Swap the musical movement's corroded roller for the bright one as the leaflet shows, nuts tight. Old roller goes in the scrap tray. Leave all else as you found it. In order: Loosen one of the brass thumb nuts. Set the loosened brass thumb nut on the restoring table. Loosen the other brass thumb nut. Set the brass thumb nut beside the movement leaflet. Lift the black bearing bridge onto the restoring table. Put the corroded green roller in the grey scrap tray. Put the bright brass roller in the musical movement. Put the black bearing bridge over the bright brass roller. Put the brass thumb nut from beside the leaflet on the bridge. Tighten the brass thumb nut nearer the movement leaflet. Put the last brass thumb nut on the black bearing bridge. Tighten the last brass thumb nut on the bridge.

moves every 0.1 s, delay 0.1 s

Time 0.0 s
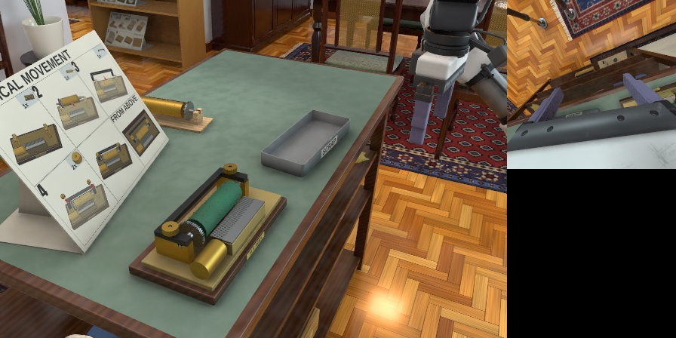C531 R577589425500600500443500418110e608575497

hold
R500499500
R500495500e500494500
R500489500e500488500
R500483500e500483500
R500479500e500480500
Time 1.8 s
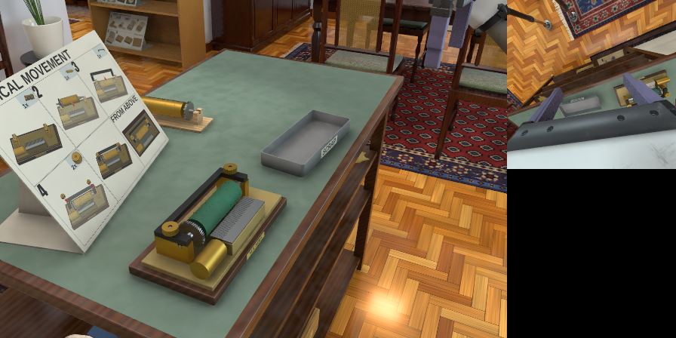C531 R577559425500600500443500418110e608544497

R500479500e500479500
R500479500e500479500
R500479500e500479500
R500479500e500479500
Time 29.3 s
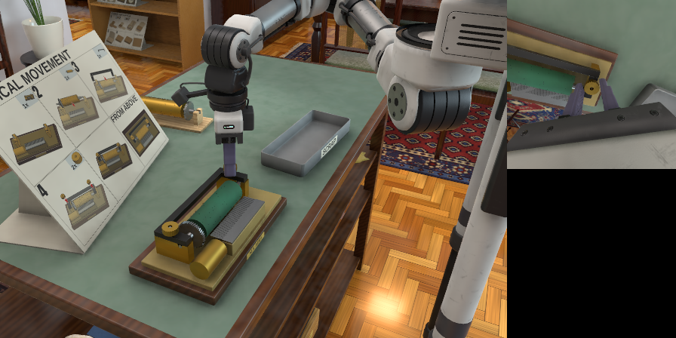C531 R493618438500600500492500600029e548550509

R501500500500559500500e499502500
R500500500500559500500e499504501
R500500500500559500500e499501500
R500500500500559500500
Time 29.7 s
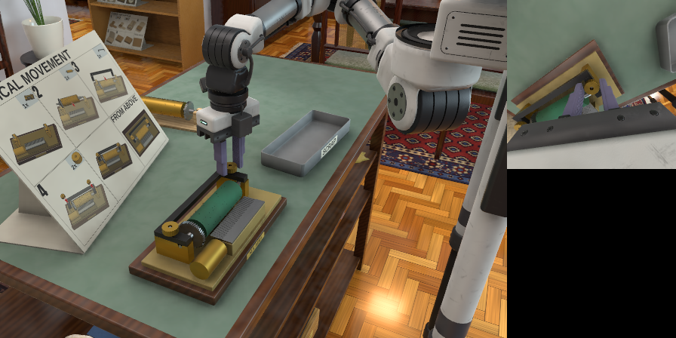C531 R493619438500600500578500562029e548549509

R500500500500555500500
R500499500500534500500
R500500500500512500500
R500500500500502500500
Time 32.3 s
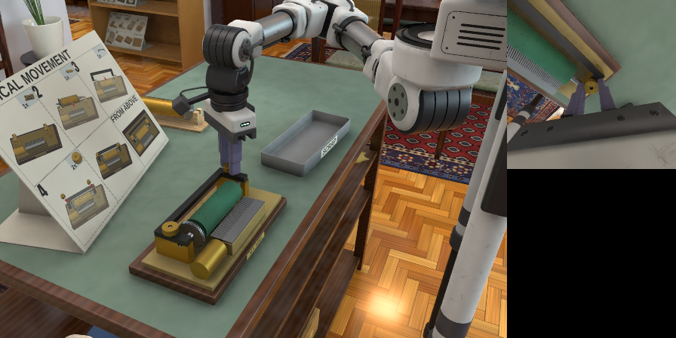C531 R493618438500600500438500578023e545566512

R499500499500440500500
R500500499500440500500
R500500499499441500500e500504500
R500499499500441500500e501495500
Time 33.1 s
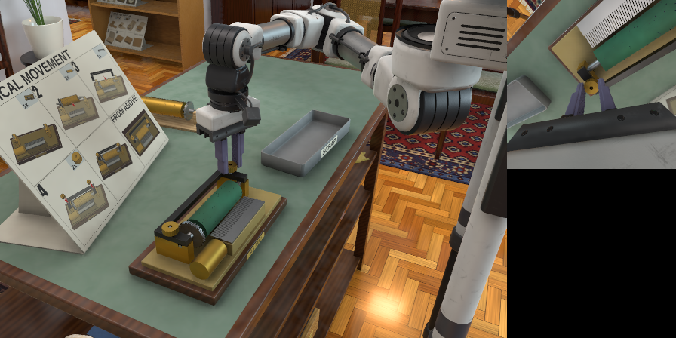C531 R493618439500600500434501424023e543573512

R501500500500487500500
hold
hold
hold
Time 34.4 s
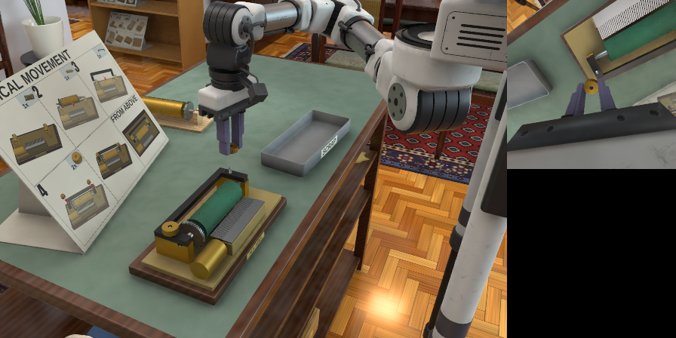C531 R494610444500600500430500428023e550564513

R501501524500543500500
R501503523500543500500
R501512523500543500500
R501524522501541500500
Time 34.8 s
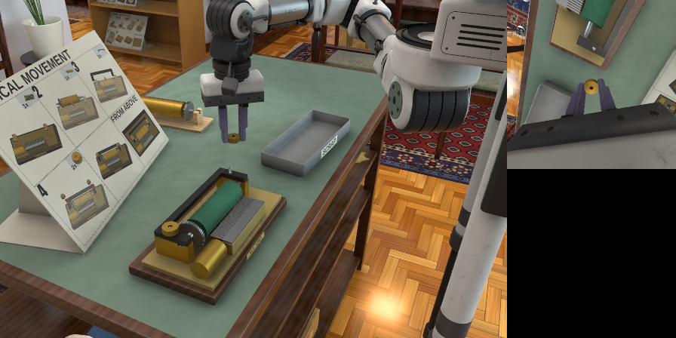C531 R495610453501600500403501476023e561560515

R500538518500533501500
R499547513500523501500
R499545507500512500500
R500536502500505500500
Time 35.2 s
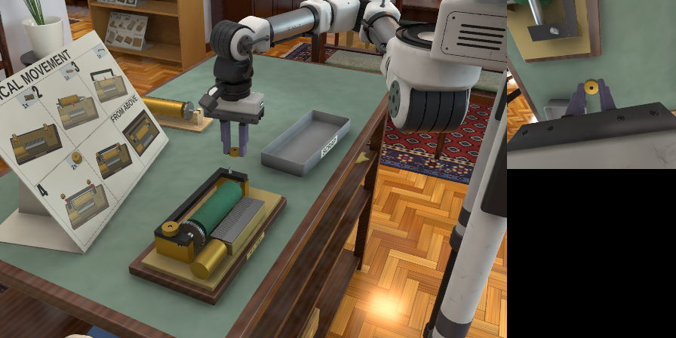C531 R495623461500600500405500530023e567564516

R501524500
R501515500
R501507500
hold
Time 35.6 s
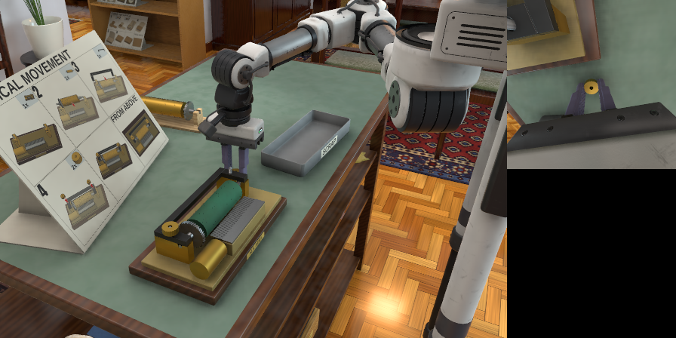C531 R495637462500600500407500537023e566569517

hold
hold
R500500500500500500514
R500500500500500500510
hold
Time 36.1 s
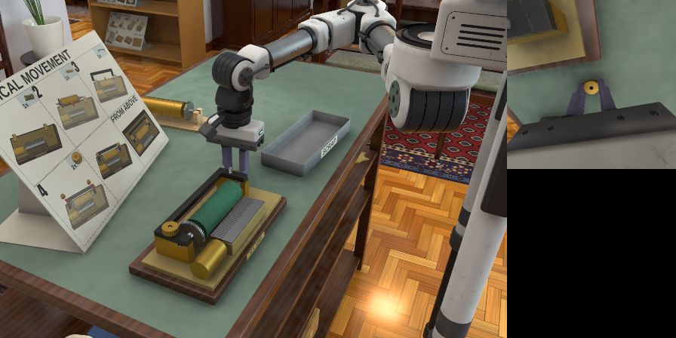C531 R495638462500600500407500537024e566570517

hold
hold
hold
hold
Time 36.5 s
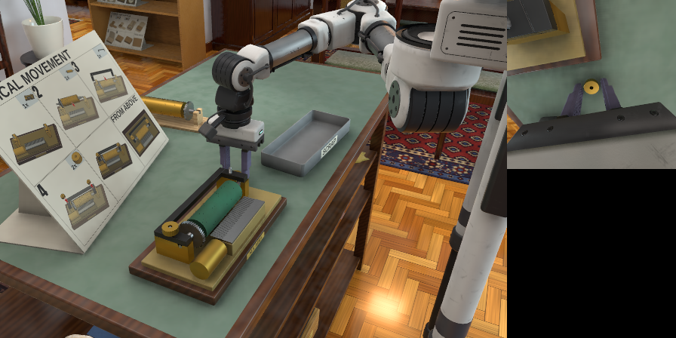C531 R495638462500600500407500537033e566570517

hold
R500489500
R500477499
R499463497501502500500
R498455494500505500500
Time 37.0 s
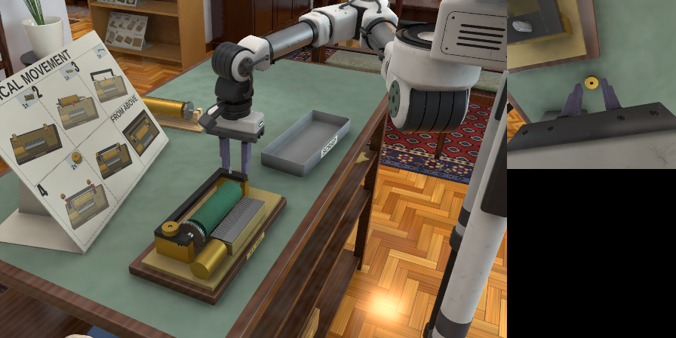C531 R495633462500600500407500537033e567567517

R495453483500511500500
R491457471500518500500
R487471459500525500500
R484485451500531500500
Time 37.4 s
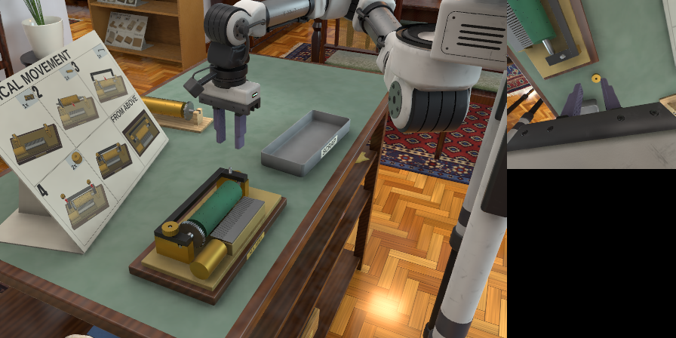C531 R492612453500600500417500556033e561556514

R483494447500534499500e448484479
R482497446499535500500e446494477
R483499446499535500500e446501475
R484499446500535501500e448501471
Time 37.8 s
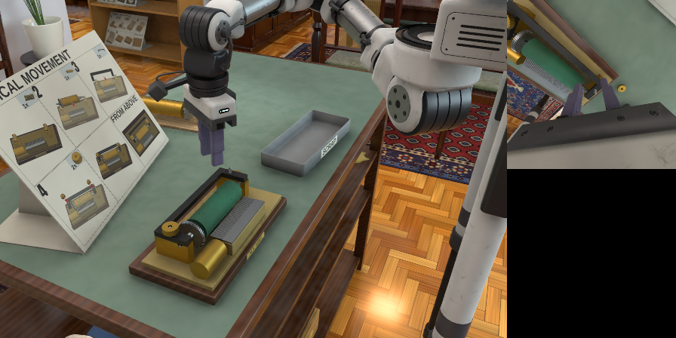C531 R484610430500600500454500589033e540548505

R484500446500534501500e450505468
R483500447500534500500e453505465
R484500450499534500500e460498462
R485500454499531501500e468492463
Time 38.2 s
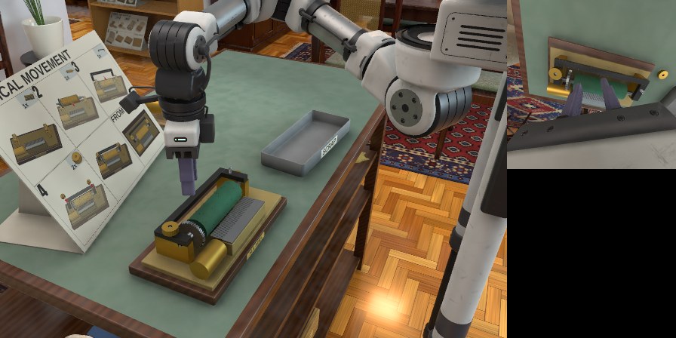C531 R477610407500600500503500600033e518549491

R488499464500524501500e475500472
R491499475500517500500e480510480
R495500488e489510491
R498500496
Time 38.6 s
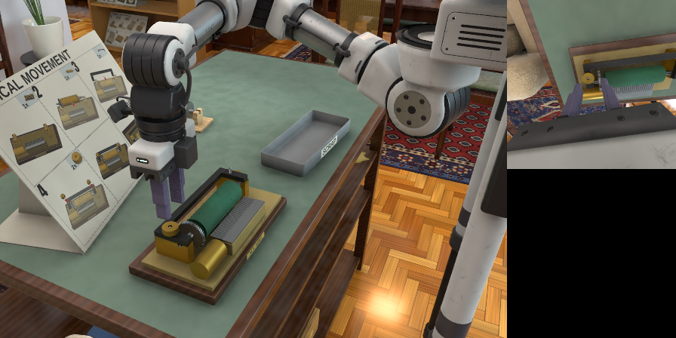C531 R472609393500600500534500594033e506549478

hold
R500500500500501500500
hold
hold
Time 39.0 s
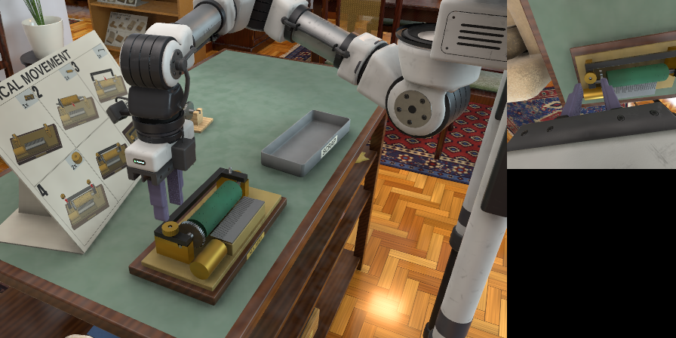C531 R472609393500600500535500594033e505550477

R500507499
R500514499
R499517499
R499515499
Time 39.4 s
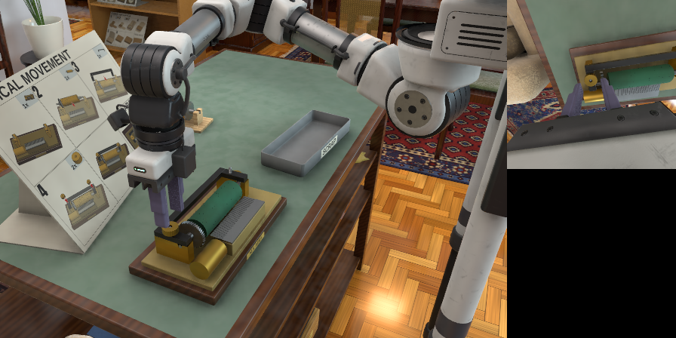C531 R472613393500600500535500594033e504551477

R500512499
R501509500
R500505500
hold
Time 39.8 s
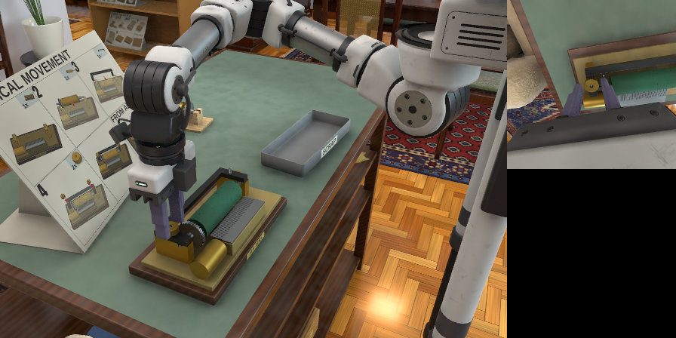C531 R472618392500600500535500594033e503554477

hold
hold
R500500500500500500466
hold
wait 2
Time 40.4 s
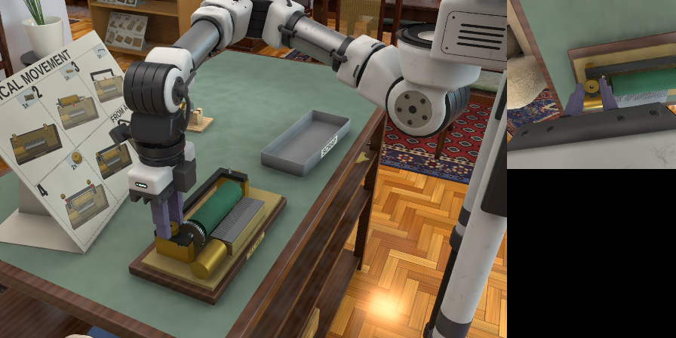C531 R472618393500600500535500594025e503554477

hold
hold
R500500499499487500500
R500500499499465500500
R500500499499449500500
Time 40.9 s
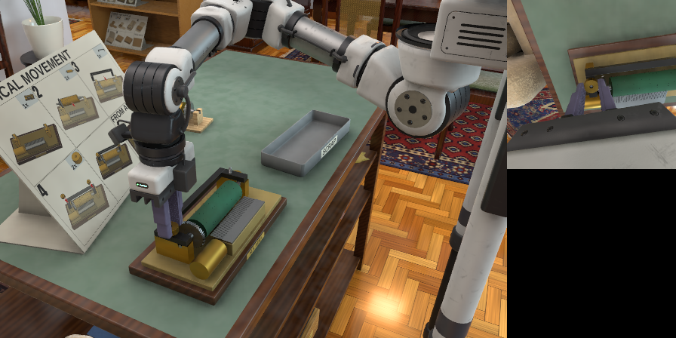C531 R472618393500600500533500594024e503554477

R500500499499444500500
R500500499499443500500
R499500499499443500500
R499500499499443500500e497515500
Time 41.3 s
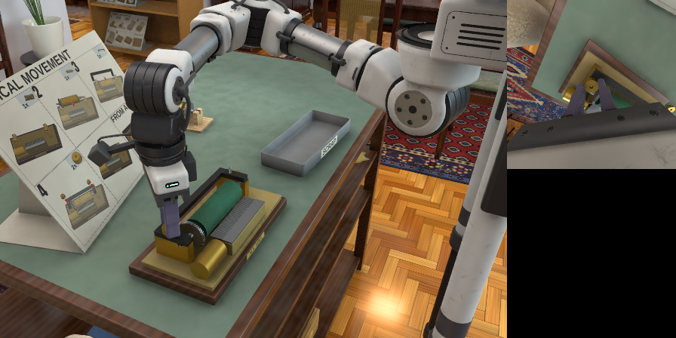C531 R472618393500600500452500588024e502559478

R499500498499444500500
R500500498499444500500
R500500498499443500500
R500500498499443500500
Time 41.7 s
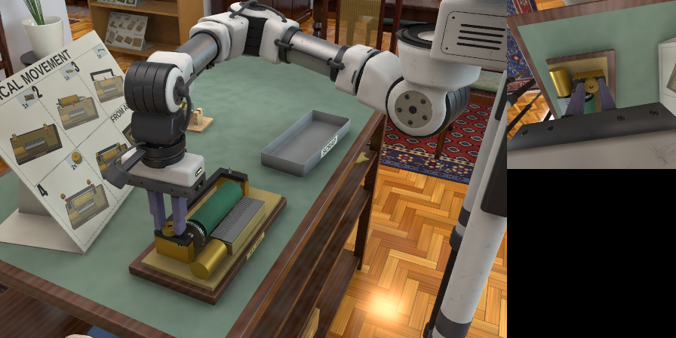C531 R472618393500600501406500534024e501564478

R500500498499443500500
R500500498500443499500
R500500498500443499500e497512498
R500500498499443499500
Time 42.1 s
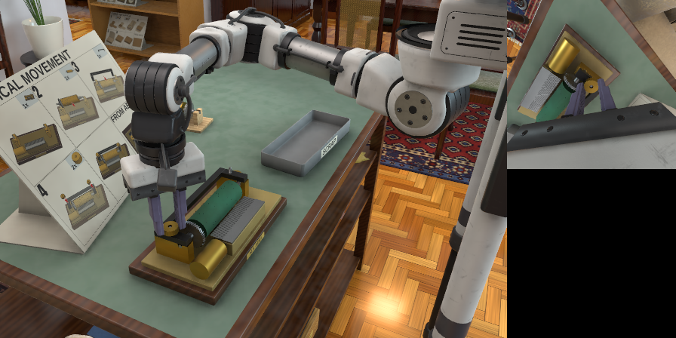C531 R472618393500600501417500444024e501567478

R500500498499443500500
R500500498500443500500
R500500498500443500500
R500500498500443500500
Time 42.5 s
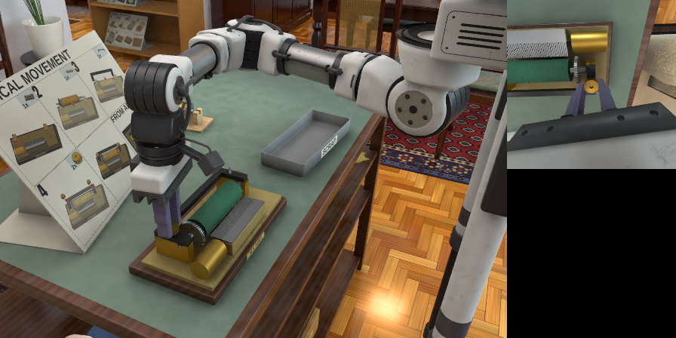C531 R472618394500600501486501401024e500571478

R500499498500443500500e498509498
R500499499500456500500
R500499499500478500500
hold
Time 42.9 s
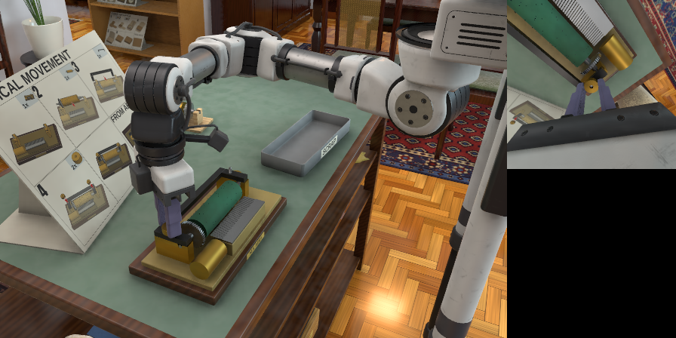C531 R471618393500600500559501419024e500574477

R500499499500499500500
hold
hold
R500499499500500500515
R500499499500500500506
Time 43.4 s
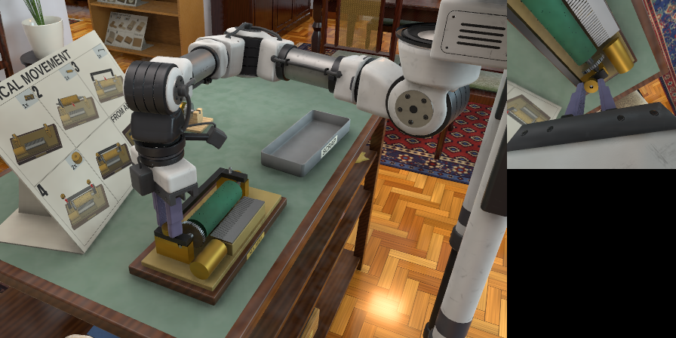C531 R471618393500600500564501423024e500575477

hold
hold
R500500500500503500500
R500498500500506500500e501493501
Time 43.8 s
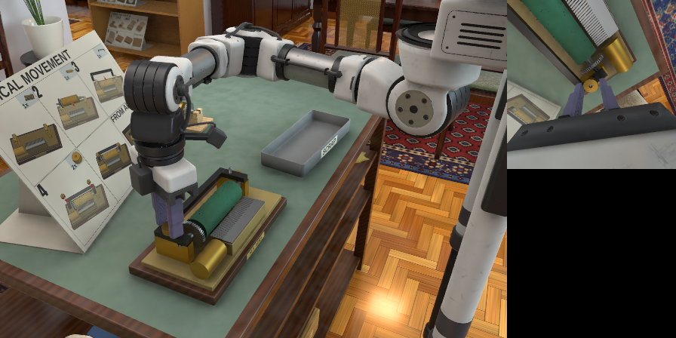C531 R471618393500600500564501423030e500574477

R500498500500520500500e503480502
R500499500500541500500
R500499500500555500500
R499500500499560500500
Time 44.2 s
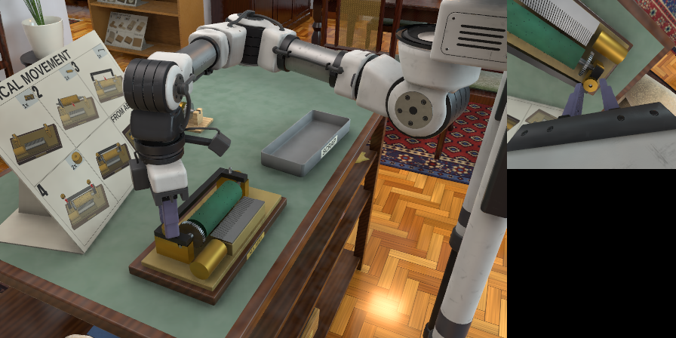C531 R471617393500600501526501403030e500568478

R499500500499561500500
R500500500500561500500
R501500500500561500500
R501500500500560500500
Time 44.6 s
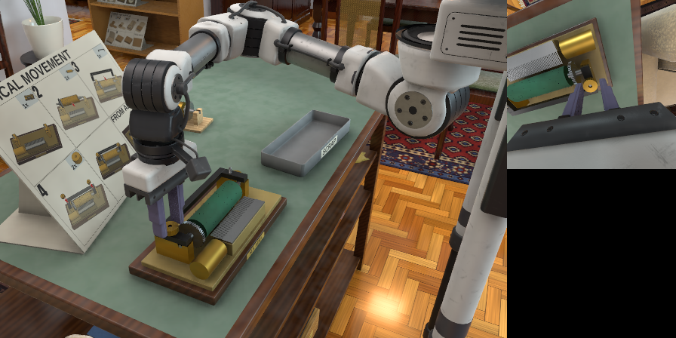C531 R472617393500600500440500420030e501564478

R500500500500560500500
R499500500500561500500
R500500500499561500500e502494501
R500500500499560500500
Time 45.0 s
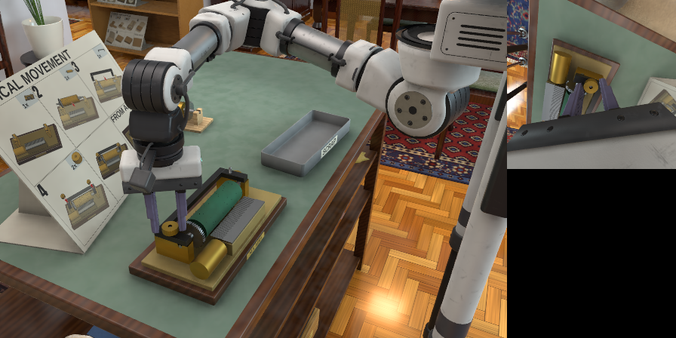C531 R472617393500600500400500497030e502558477

R500501500500560500500
R500500500500561500500
R500499500500561500500
R501499501500561500500
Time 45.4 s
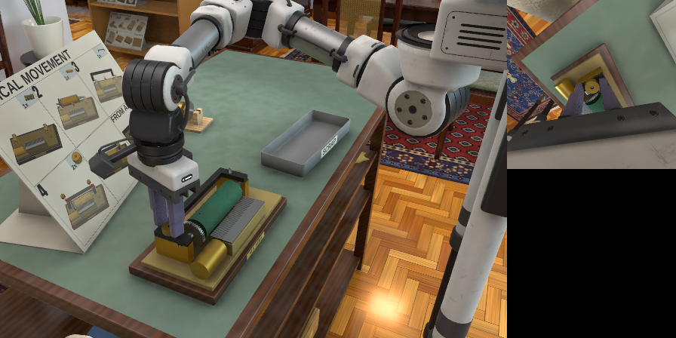C531 R472617392500600499435500576030e503554477

R500500500500560500500e503488497
R500500500500560500500e502494499
R500501500500549500500
R500502500500530500500
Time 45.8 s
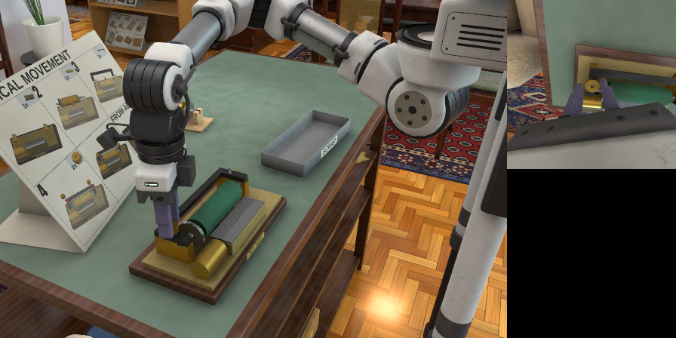C531 R471617392500600500517500599030e505549476

R500502500500513500500
hold
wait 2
R500500500500500500470
hold
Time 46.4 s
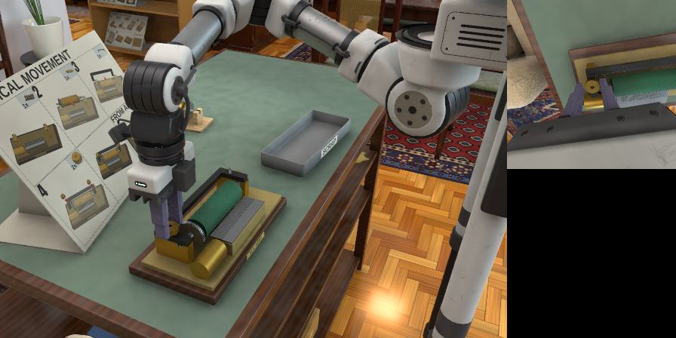C531 R471618392500600500535500594030e505547476

hold
hold
hold
hold
R500500499500487500500
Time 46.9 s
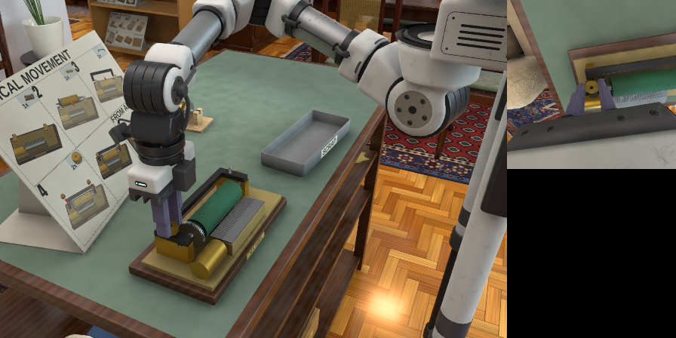C531 R471618393500600500535500594023e505547476

R500500499500465500500
R500500499500449500500
R500500499500444500500
R500500499500443500500e495519503
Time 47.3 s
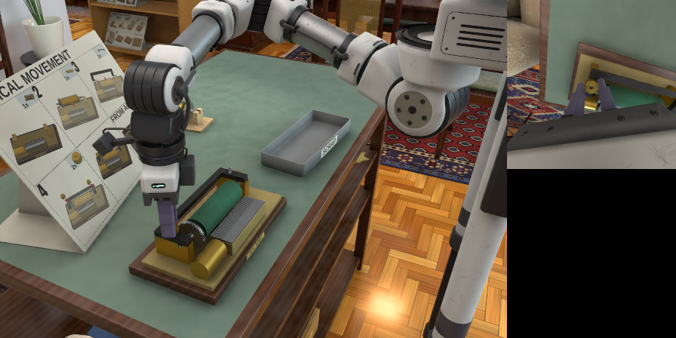C531 R472618393500600500482500598023e504550477

R500500499500443500500
R500500499500443500500
R500500499500443500500
R500500499500443500500
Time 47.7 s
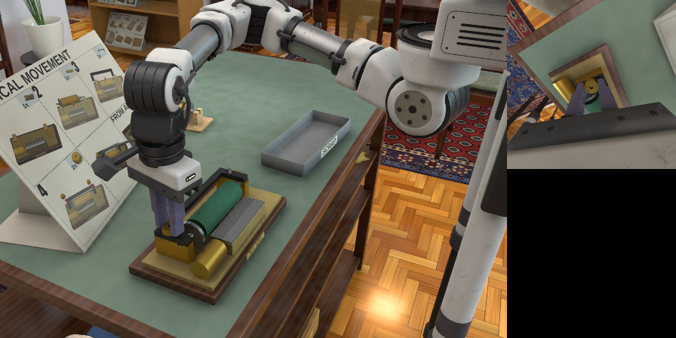C531 R472618393500600500415500553023e503557478

R500500499500442500500
R500500499500442500500
R499500499500443500500
R499500499500443500500
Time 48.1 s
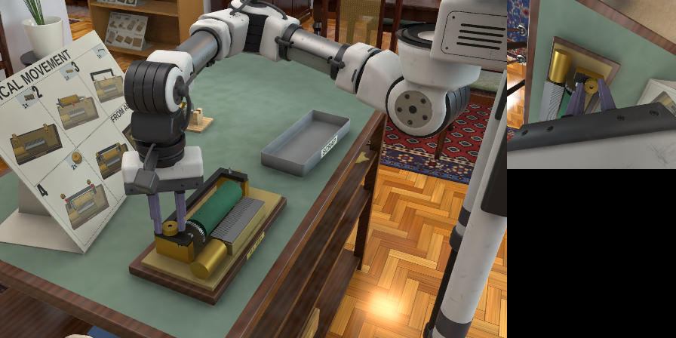C531 R472618393500600500404500472023e502562478

R499500499499443500500
R499500499499443500500
R499500499500443500500e498513500
R499500499500443500500
